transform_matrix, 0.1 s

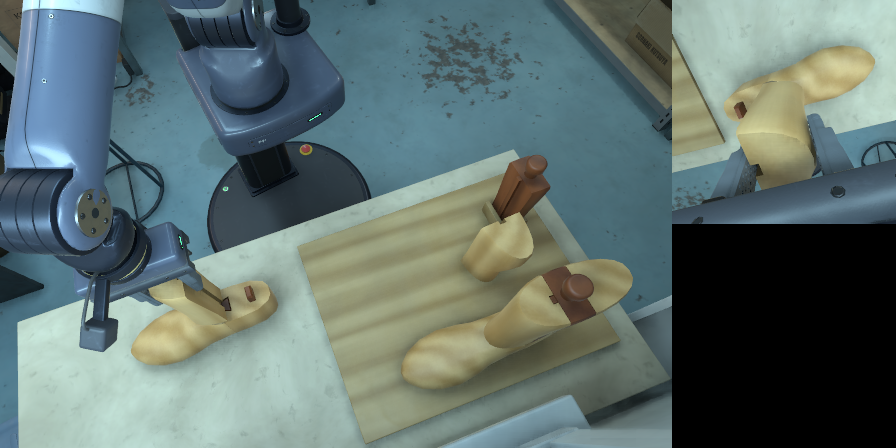R 465 -250 195, 0 4 -100, -16 -99 -4, 45. Base. Camera 726 -116 708, -41 16 -90, 48 87 -7
matrix: 0.988 -0.157 0.003 0.465 -0.157 -0.987 0.041 -0.250 -0.003 -0.041 -0.999 0.195; gripper: 0.045
base: 0.000 0.000 0.000

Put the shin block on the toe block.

matrix: 0.987 -0.158 0.004 0.465 -0.158 -0.987 0.041 -0.250 -0.003 -0.041 -0.999 0.191; gripper: 0.035
